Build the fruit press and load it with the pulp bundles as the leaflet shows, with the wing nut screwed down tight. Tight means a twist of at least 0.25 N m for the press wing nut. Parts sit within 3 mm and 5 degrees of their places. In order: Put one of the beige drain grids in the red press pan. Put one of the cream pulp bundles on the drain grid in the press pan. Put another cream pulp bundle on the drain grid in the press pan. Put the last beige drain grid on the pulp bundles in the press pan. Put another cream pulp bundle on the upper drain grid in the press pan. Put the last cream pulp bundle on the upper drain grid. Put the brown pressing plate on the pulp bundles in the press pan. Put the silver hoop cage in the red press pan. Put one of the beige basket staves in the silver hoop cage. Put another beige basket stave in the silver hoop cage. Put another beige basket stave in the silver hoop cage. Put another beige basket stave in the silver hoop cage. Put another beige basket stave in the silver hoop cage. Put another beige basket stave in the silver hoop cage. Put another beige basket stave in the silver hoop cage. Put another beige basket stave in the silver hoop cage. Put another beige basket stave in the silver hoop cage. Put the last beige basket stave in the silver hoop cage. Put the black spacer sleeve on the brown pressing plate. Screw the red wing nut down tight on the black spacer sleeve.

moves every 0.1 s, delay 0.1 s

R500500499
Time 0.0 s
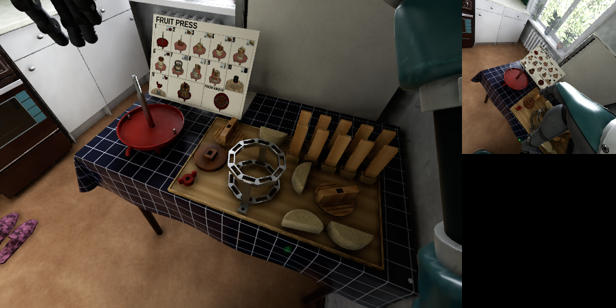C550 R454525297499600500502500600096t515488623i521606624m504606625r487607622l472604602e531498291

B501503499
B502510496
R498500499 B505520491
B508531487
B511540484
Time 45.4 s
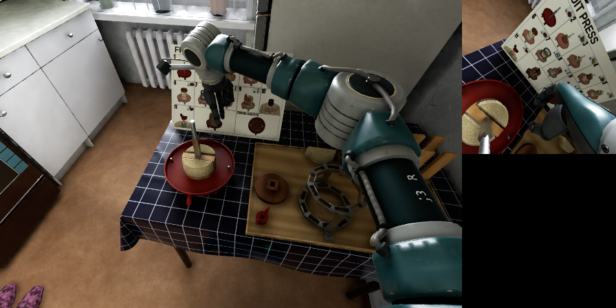C550 R494606373517593467501533594038t515520624i524573626m507574626r490541563l479539559e547554314

R564499477504496503500r500500502e575503478
R563500476504496503500
R562500476504496504500r500499501
R563500476503496504500
R563500477503496504500e557504454
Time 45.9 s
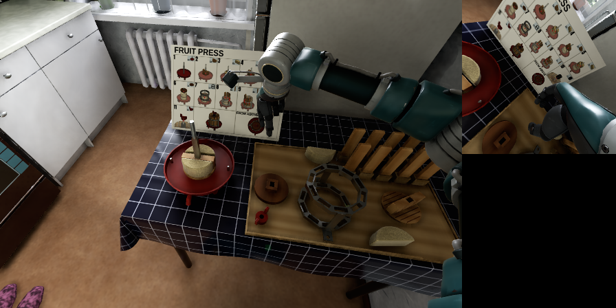C550 R528605362512596476492525597040t515519624i523574626m507575626r490540566l479539559e587556301

R563500477504496504500e552501449
R563499476504496504500
R563499476503495504500
R562500477503495504500
R562501477503496504500
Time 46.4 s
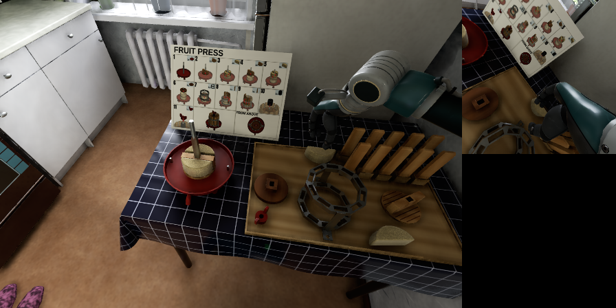C550 R563605350507599484482517597040t515519624i523574626m507575626r490540566l479539559e614557273

R563500477504496505500
R564499477504495505500
R564499477503495505500
R563500477503495505500
R562500477504495504500
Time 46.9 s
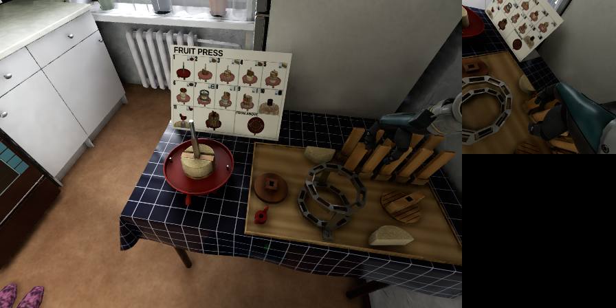C550 R597605339499600491473508596040t515519624i523574626m507575626r490540566l479539559e625558243

R562502477504495504500
R558512479503496504500
R550524482502496504500
R535536486502497503500
R521542491
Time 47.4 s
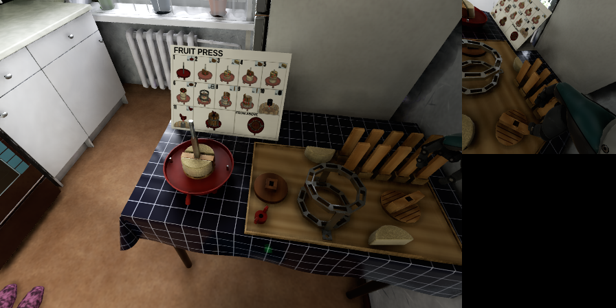C550 R627613329491600496465501594040t515519624i523574626m507575626r490540566l479539559e626556230

R509540495500499500500
R502533498
R499518499
R498505499
R498499499
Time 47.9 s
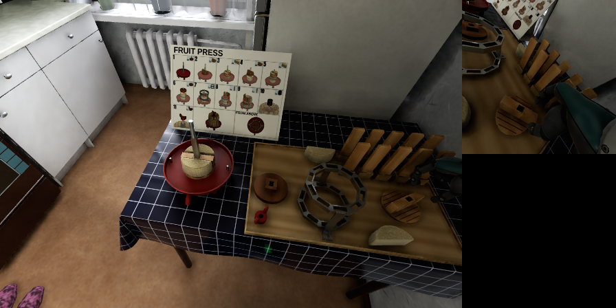C550 R631629327491599496464500593040t515519624i523574626m507575626r490540566l479539559e626558232

hold
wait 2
R498499500
R497499500
hold
hold
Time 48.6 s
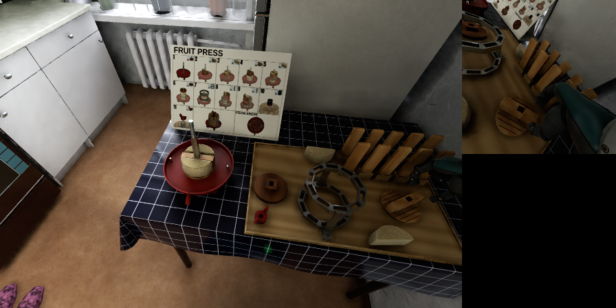C550 R631629328491600496464500593040t515519624i523574626m507575626r490540566l479539559e626558232

hold
R499510499501500500500t500506500i500494500m500494500
R499521499t500512500i500488500m500488500
R499525499t500512500i500487500m500487500
R500522499t500502499i500498499m500498499
R499512499t501511497i499494498m499495497r500500499l500500499
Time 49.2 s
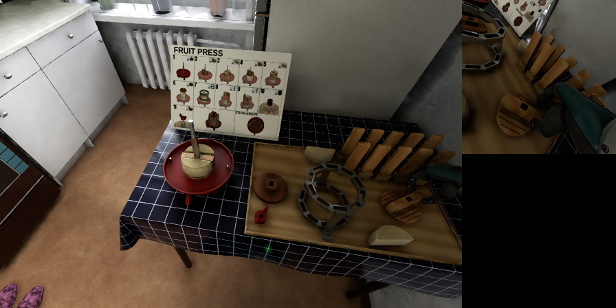C550 R631637328491600497464499593020t515529625i524564626m507564626r490540566l479539559e625559234

R499504498500501499500t502520493i499490497m499491496r500500497l501500497
Rt503527490i498486496m499487495
Rr500500497l501501497
Ri498487495m500488495r500500497l501500497
Rt502525490l500500498
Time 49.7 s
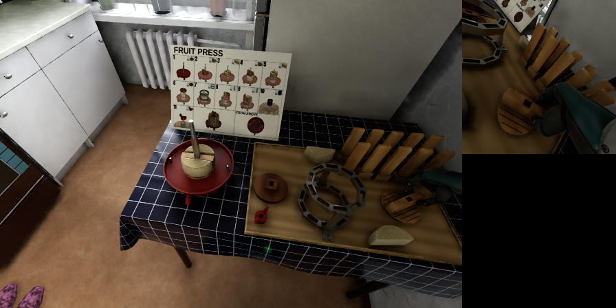C550 R631640327491600497465499594014t516532623i523562625m506562624r490540563l479539556e625560235

R499497500r500500497l500500498
R499485500m499488495l500500498
R498471500r500501497l500501498
R493457500
R487449501500501500500t502524491l500501499
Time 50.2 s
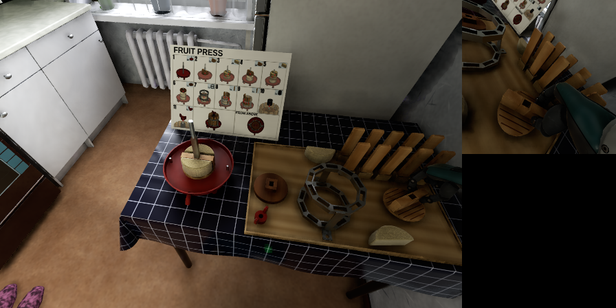C550 R631634328491600497465499594014t515532623i523561625m507562624r491540558l479539553e625558233

R475449505500503500500i498488496m499489495r499501499l500501499
R463455508500504500500
R451466511500505500500t502523492m499489496r499501499l500501499
R444475512499506501500
R439481513499507501500t502522492r500502499
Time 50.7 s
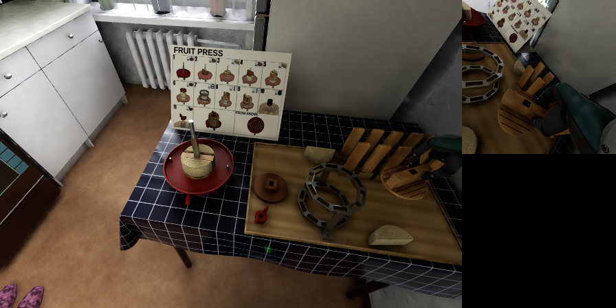C550 R616611331492600498470499595014t515532624i523562625m506562624r490541557l478541551e626555228

R438483513500507501500
R438484513500507501500t502521492i499488496m500490496
R439484514500507500500t502520493i499489496
R439484514500507500500
R438484513500507501500t502519493e493504542
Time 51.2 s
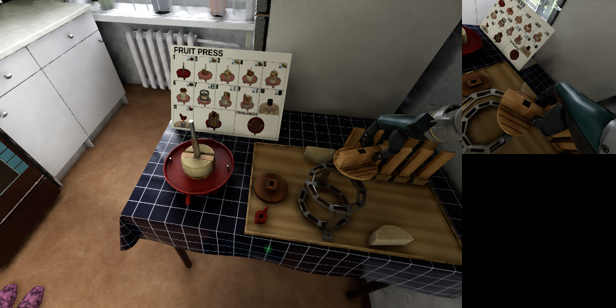C550 R583602338491600499482500598014t515532624i524562625m507562625r490543556l478542551e625558240

R438484513500507501500m499491496e490501545
R439483513500507500500i498490497
R439484513500507500500
R438484513500507500500
R438484513500507500500
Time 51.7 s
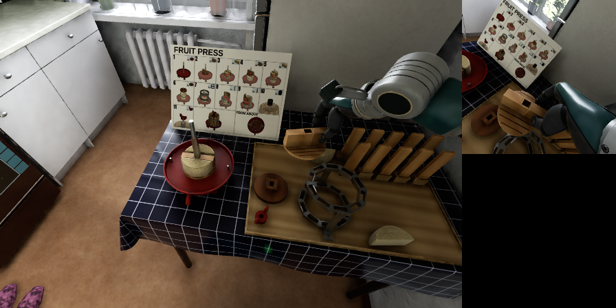C550 R551593346490599500495500600015t516532624i523562625m506562625r490543556l478542551e618560266

R439484513500507500500e462492554
R439484513501507500500
R439484512501507500500
R440485512500507500500
R443485512500506501500
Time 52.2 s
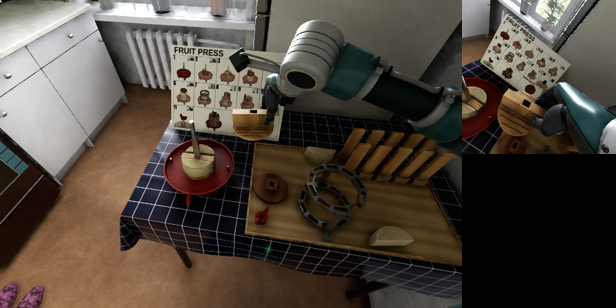C550 R518586353489599501508500600015t516532624i523562625m506562625r490543556l478542551e596557294

R454488509501505501500e458489525
R467491506501504500500e469490516
R483494502
hold
hold
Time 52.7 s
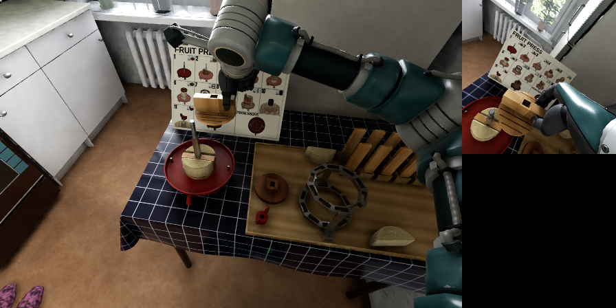C550 R498580357489599502516500599015t516532624i523562625m506562625r490543556l478542551e576552307

hold
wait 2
R499500499
hold
R499500499
hold
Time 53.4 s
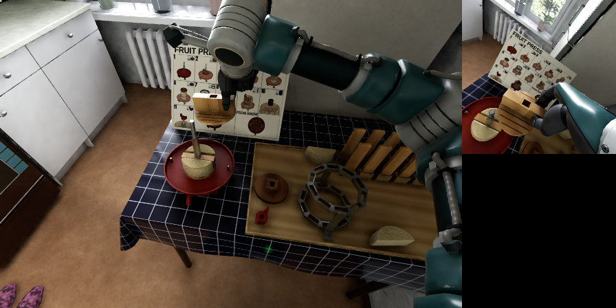C550 R498580357489599502516499599015t516532624i523562625m506562625r490543556l478542551e576552307

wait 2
R484501494501500501500
R470503489501500502500
R464504487502499502500
R468504488502500502500
R480505492
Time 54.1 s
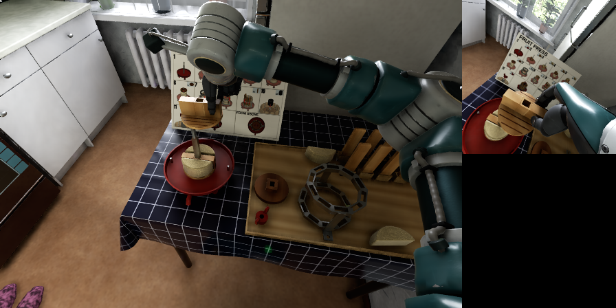C550 R488581354487599504516498599015t516532624i523562625m506562625r490543556l478542551e570553309

R493506496
R500508499
R500509499e504503499
R499506499
R498502499
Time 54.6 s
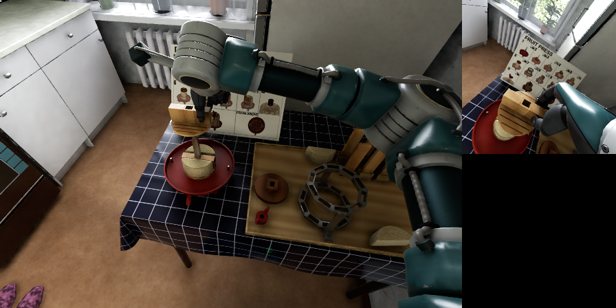C550 R483585352486599505516498599015t516532624i523562625m506562625r490543556l478542551e566555310

hold
hold
R500510499
R500522499t501519493i499489496
R499529499
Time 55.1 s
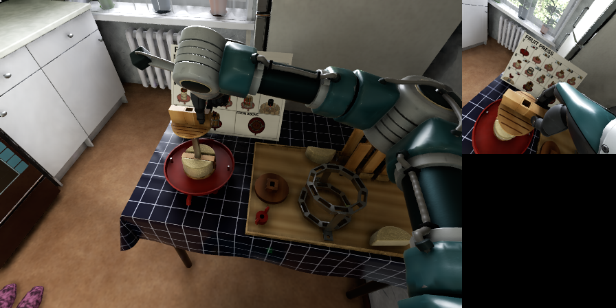C550 R483588352486599505516498599015t516532624i523562625m506562625r490543556l478542551e567556311

R499529499
R499525499
R499521499
R499523499e503511498
R499529499e502513498
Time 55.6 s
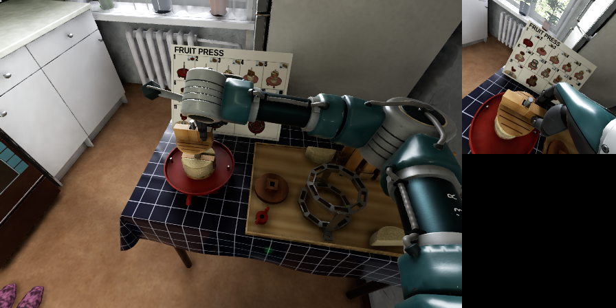C550 R483602352486599505516498599015t515532624i523561625m506562625r490543556l478542551e567564310

R499533499e500515498
R499532499
R499522499
R499513499
R499505498
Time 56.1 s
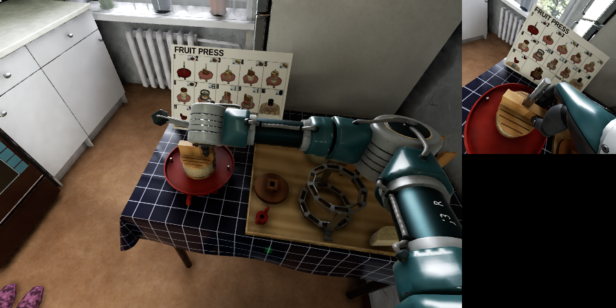C550 R483617352486599505516498599015t515532624i523561625m506562625r490543556l478542551e568571309

hold
R499502499t501521492i498489496m499490496
hold
Rt501517495i499491497m499492497
Rt501506499i500497499m500497499
R499501499t500499500i500501500m501500500
R499500499t500499500m501501500
Rt500499500i500502500m500502500
R499498498t500498500i500503500m500503500
R500495498t500495500i500506500m500506500r500499501l500499501
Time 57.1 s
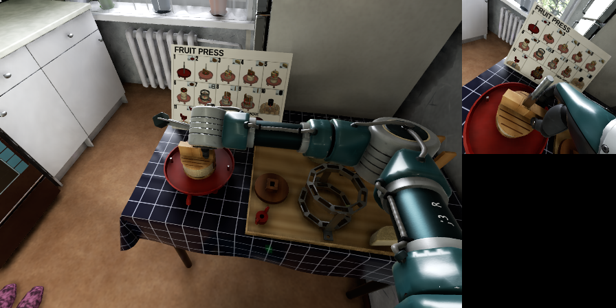C550 R483618353486599505516498599019t515529624i523563625m507563625r490543556l478542551e568572309

R505487499t500489500i500511500m500511500r500499502
R514482500t500486500i500514500m500514500r500498506l501498505
R533487500r500499504l501499504e531491489
R551497501r500499507l501498504e545494480
R560504504500500499500r500499505l500500504e549497474
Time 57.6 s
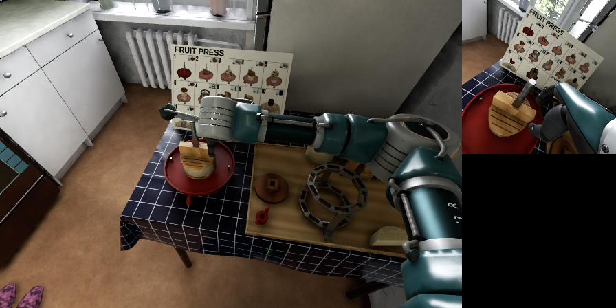C550 R490613353486599505516497599047t515516624i523578625m507578625r490541561l479540555e575569307

R560509507499500498500r500499503e545498472
R560512511499500497500r500500502l500500502
R561514513499500496500
R562515513499501496500l501500501
R562516513499501496500e526499473
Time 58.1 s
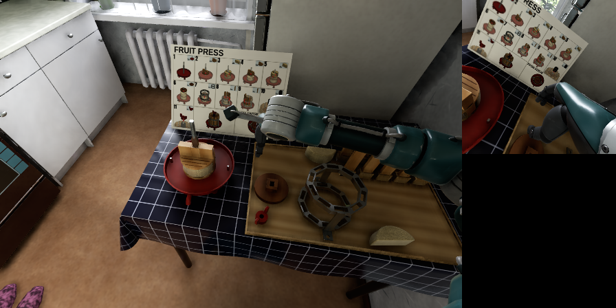C550 R523618358490599504516498599051t515514624i523580625m507580625r490540566l478539559e598568292

R561516514499501496500e523496475
R561515514499501496500
R561515514499500496500
R558514513499500497500
R547512510499501497500
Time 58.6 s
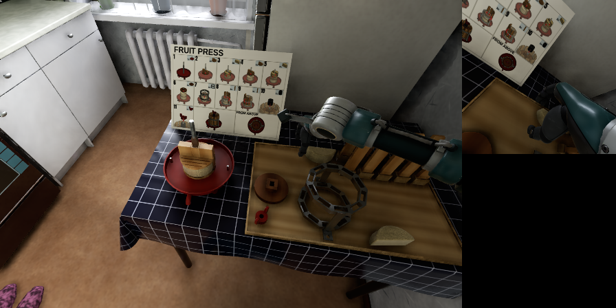C550 R557627366497600501517499599051t515514624i523580625m507580625r490540566l479539560e609567279

R533508507
R516503503
R505500500501500499500
hold
R499500499
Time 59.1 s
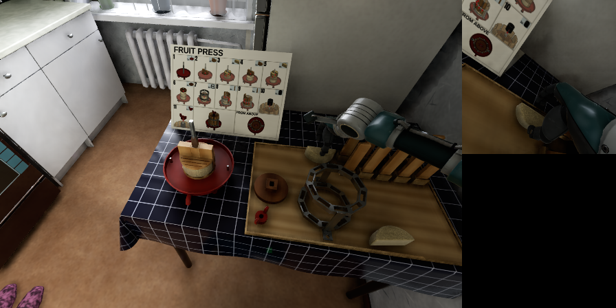C550 R573630370500600501518499598051t515514624i523580625m507580625r490540566l479539560e612568275

R499501499t500503500i500498500m500498500
R502506497t500509500i500492500m500492500e500499500
R505512495500501500500t500501500i500499500m500498500
R504516496t501506500i500497500m500498500r500500499l500500499
R501518498t500501500i500498500m500498500r500499500l500499500
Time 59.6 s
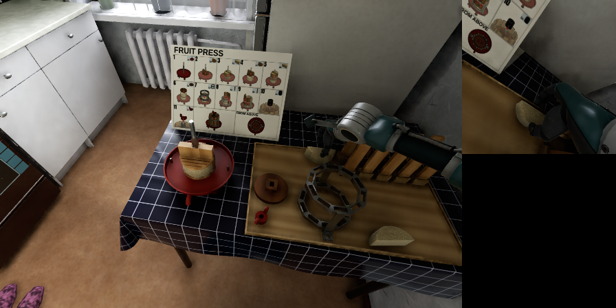C550 R574634369500600501518499598041t515519624i523575625m507575625r490540566l479539560e612568274

R498511500t500504500i500495500m500495500r500499500l500500501
Rt500504500i500496500r500500501l500500501
R499499499i500496500m500496500r500501500
Rt501506499m500498499r500501499l500500499
Rt501514497i500494499m499494498r500500497l501500497
Rt502521495i499491498m499491497r500500497
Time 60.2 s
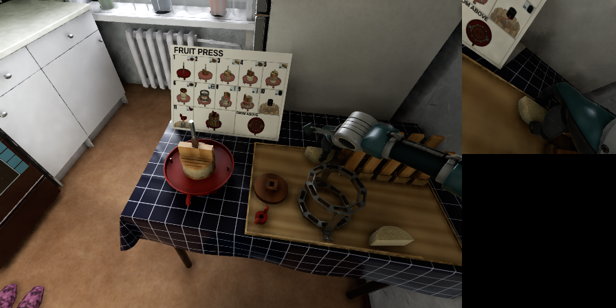C550 R574639369500600501519499598035t515521624i523571626m507572625r490540566l479539560e612570274

Rr500500497l501500497
Rt501521495i499489497m500489497r500500497l501500497
Ri499488497r500500497
R500498499r500500497l500500498
Rt501520495i499490498r500500497l500500498
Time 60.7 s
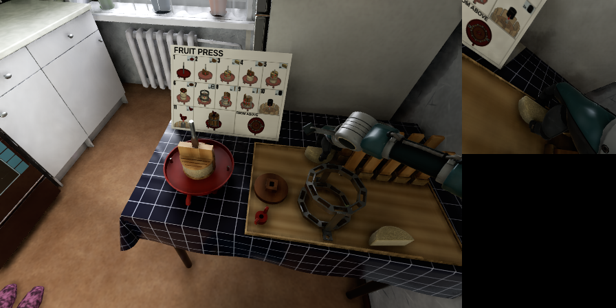C550 R574639369500600501519499598033t515523624i524571625m506571625r490540561l480539555e612570274

Rt501519495m499490497l500500498
Rt502518495i499491498m499491497r500501497l500501498
Rt501517496
R495495497t501516496m500492498l500501499
R487488494502500499500r499501499l500501499
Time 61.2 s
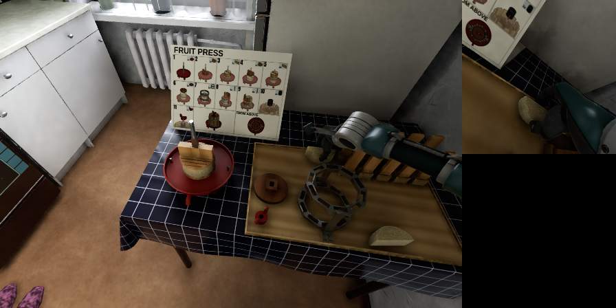C550 R574639369500600501519499598033t515523624i523571625m506571625r491541557l479540552e612570274

R474482487504500499500i499492498
R458480479506500499500r499501499l500501499
R447481473508499498500e498502503
R443482472509499498500e493503510
R443481472508500499500e490503515
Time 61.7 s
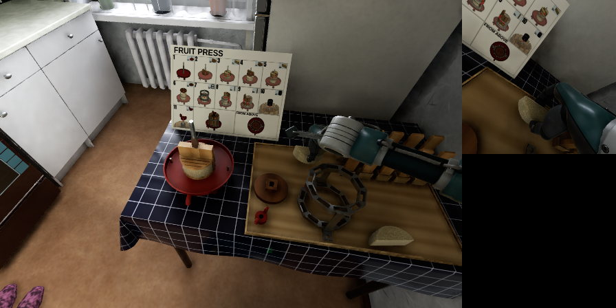C550 R558630361502600510518490598033t515523624i523571625m506571625r490542556l478541551e612570274

R443481472508500499500
R443482471508499498500
R443482471508499498500
R443481472508500498500e465511534
R443482472508500498500e457509537
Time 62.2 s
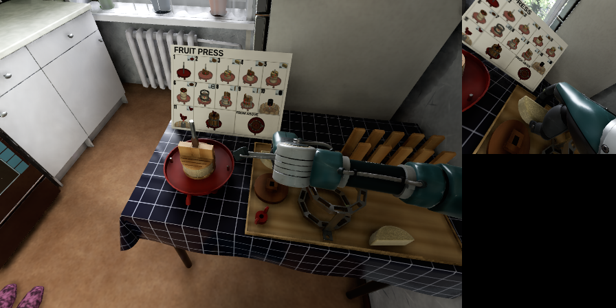C550 R528620346504597526517474595033t515523624i523571625m506571625r490542556l478541551e602574286

R443482472508499498500e449508537
R443482472508499498500e442509535
R446484478508500498500e440508530
R451487487506500499500e443486528
R456490494505500499500e446455528
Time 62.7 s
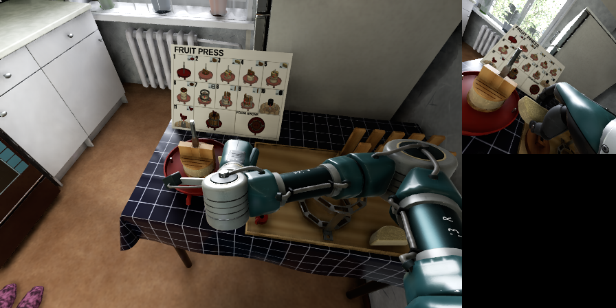C550 R499611332506591540516459590033t515523624i523571625m506571625r490542556l478541551e573579305

R458491503504500499500e448448522
R457492511503500499500e453470512
R461495516e464490505
R469497517e475497502
R482499512
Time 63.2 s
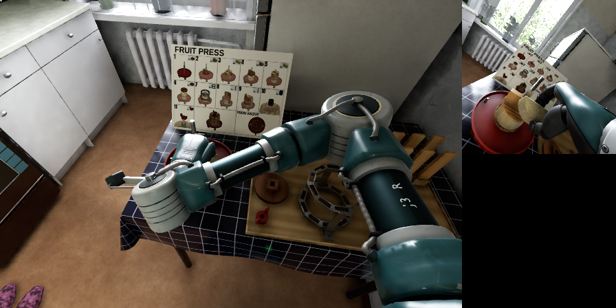C550 R477607336508589546515453587033t515523624i523571625m506571625r490542556l478541551e548563314

hold
hold
R500499499
hold
R499502500
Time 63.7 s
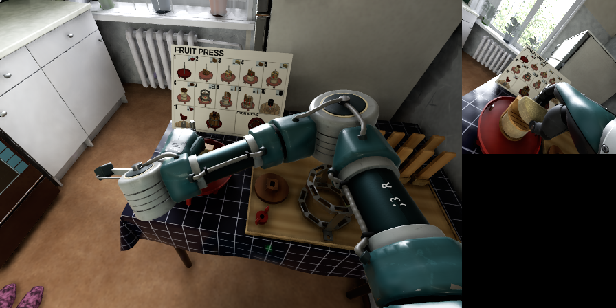C550 R472607339507589546515454587033t515523624i523571625m506571625r490542556l478541551e544563314

R500509502501499500500
R500514503
R500515504
R500513503500500499500
R500509501
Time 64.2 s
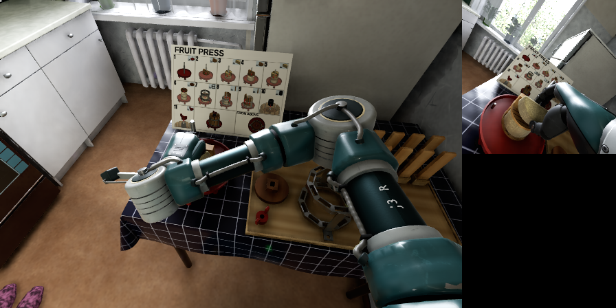C550 R472612340507588546514453587033t515523624i523571625m506571625r490542556l478541551e544566314

R499504499
hold
hold
R500500499
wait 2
R500501499
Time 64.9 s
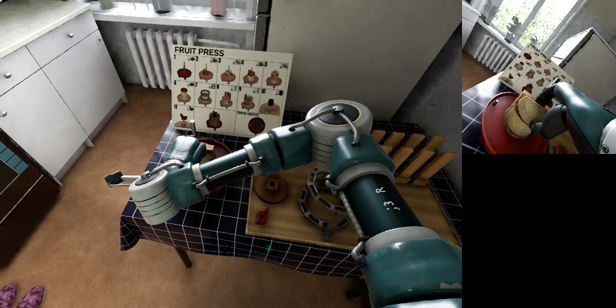C550 R472615341508588546514453587033t515523624i523571625m506571625r490542556l478541551e544567314

hold
R500501499i499491498m500491497r500501500
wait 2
R500502499t501511498i500494499m500494498
Rt500503500i500499500m500498500
Rt500499500i500501500m500501500
R500501499t500498500i500501500m500501500
R499500499t500498500i500502500m500502500
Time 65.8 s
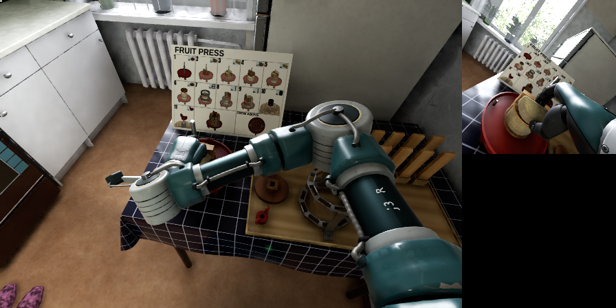C550 R472615341507588547514453587035t515522624i524572625m507572626r490543556l478541551e544567314

R499499499t500497500i500502500m500502500
R499497499t500493500i499507500m500506500r500499502l500499501
R500494499t500492500i500507500m499507500r500500504l501498505
R500489498i500505500r500499503l500499504e501492501
R499484498r500498506l500499503e500490501
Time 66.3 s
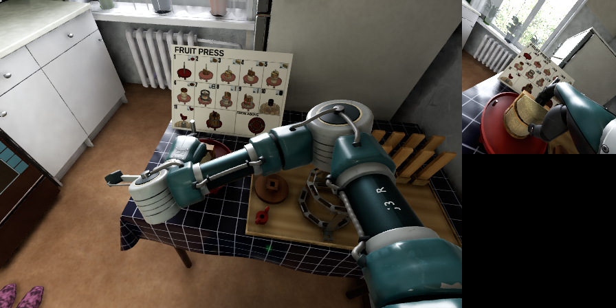C550 R472614341508588546514453587049t515516624i523579626m507579626r490542558l478540552e545567314

R498480495l500500502e499489501
R498480493r500499505e499489501
R498486495r500500502l501500502
Rr500500502
Rl500500502
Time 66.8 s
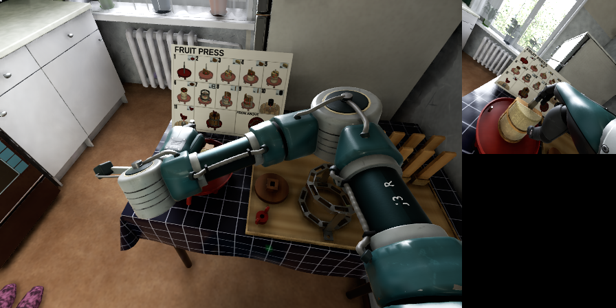C550 R472605339508588546514453587054t515513624i523581625m506581626r490540565l478540557e544561314

Rl500500502
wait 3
R499499499
hold
hold
R499500499
hold
R506500497499500500500t500498500i500503500m500502500
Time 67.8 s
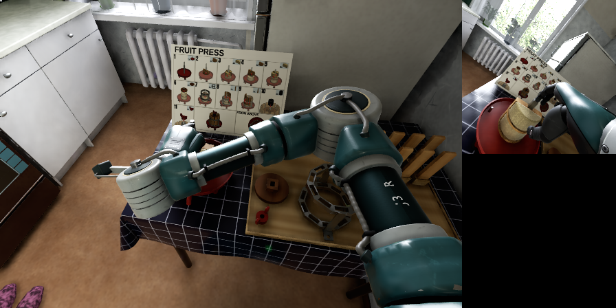C550 R472605339508588546514453587054t515512624i523581625m506581626r490540566l478539559e544561314

R519501493498499500500
R534502490497499501500i500502500
R546503488495498501500e550497492
R553503489494498501500e561493487
R555503490493498501500e563493480
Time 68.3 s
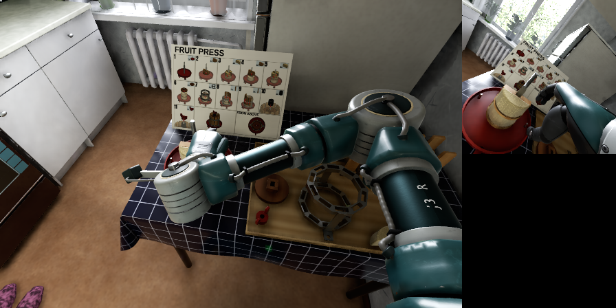C550 R488606335505591541512458590057t515511624i524583625m506583626r490540566l478539559e558561313

R555503493493498500500e567495473
R555503498493498500500e567494465
R557504500493498500500e567493456
R561503500493498501500e568492444
R566503498494498501500e566493432
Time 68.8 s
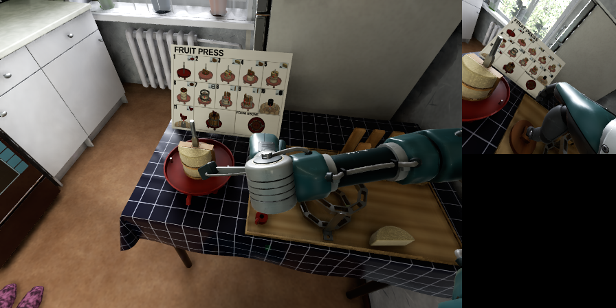C550 R519608333503595530509470595058t515511624i524583625m506583626r490540566l478539559e593558297

R571503496494498500500e560495421
R574503490493498500500
R575503482493498501500
R572503473494498501500
R567503466494498500500
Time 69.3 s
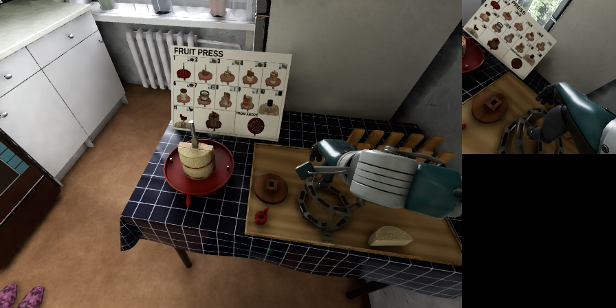C550 R557611328501598518505482598058t515511624i524583625m506583626r490540566l478539559e622556254

R562503463494498500500e500508409
R558504465493498500500e493510421
R553506466493498500500
R547511467494498500500
R538521471495498500500
